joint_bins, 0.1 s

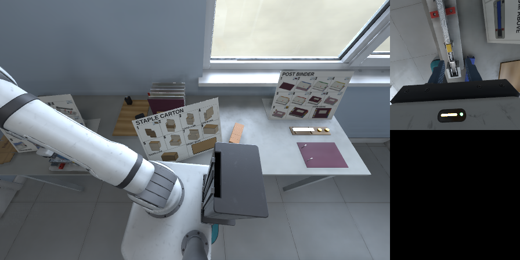R joints 16 38 106 0 35 -16, 561 -147 131, 0 0 -100, -1 -100 0, 44. Torso joints 556. Base. Head -85 58. Camera -70 81 793, 5 -53 -85, -100 -9 0

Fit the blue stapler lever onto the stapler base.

129 126 131 128 126 141 103 128 128 128 128 128 128
